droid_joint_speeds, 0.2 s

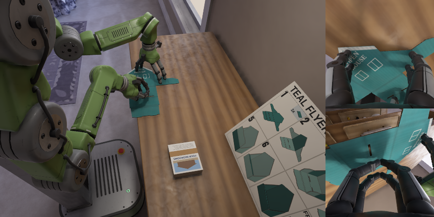R joints -66 -25 13 111 134 77 152, 319 105 778, 57 34 -75, 9 88 47, 0, tips 18 -4 146, 18 7 147, -18 6 147, -18 -5 147. L joints 7 -36 57 77 139 120 -101, 382 236 755, 1 0 -100, 61 -79 0, 126, tips 19 74 146, 18 -74 146, -18 -74 147, -18 74 147. Torso joints 694. Base. Camera 220 -500 1406, 19 60 -78, 96 -28 1

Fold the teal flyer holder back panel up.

[0.26, 0.09, -0.03, -0.12, 0.21, -0.19, -0.17, 1.00, 0.000, 0.000, 0.000, 0.000, 0.000, 0.000, 0.000, 0.000, 0.000, 0.000, 0.000, 0.000, 0.00, 0.00, 0.00, 0.00, 0.00, 0.00, 0.00, 0.00, -0.005, -0.003, 0.004, 0.000, 0.000, 0.000, 0.000, 0.000, 0.000, 0.000, 0.000, 0.000, 0.000, 0.000, 0.000, 0.00]
